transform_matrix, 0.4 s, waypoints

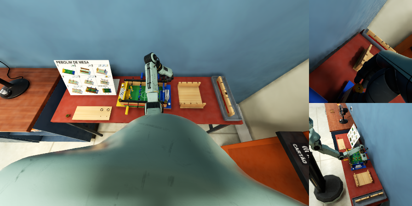R 702 19 108, 0 0 -100, 20 -98 0, 20, tips 17 36 148, 31 75 150, 7 76 149, -13 52 68. Base. Head 10 62. Camera 93 11 807, 46 8 -88, 17 -99 0
matrix: 0.979 0.204 0.004 0.702 0.204 -0.979 -0.003 0.019 0.003 0.004 -1.000 0.108; gripper: 0.020; thumb: 0.017 0.036 0.148; index: 0.031 0.075 0.150; middle: 0.007 0.076 0.149; ring: -0.013 0.052 0.068
base: 0.000 0.000 0.000
head: 0.173 1.083

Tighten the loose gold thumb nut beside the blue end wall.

matrix: 0.979 0.206 0.000 0.702 0.206 -0.979 -0.004 0.019 -0.001 0.004 -1.000 0.108; gripper: 0.035; thumb: 0.017 0.028 0.148; index: 0.031 0.084 0.150; middle: 0.008 0.086 0.149; ring: -0.013 0.051 0.072
head: 0.174 1.083
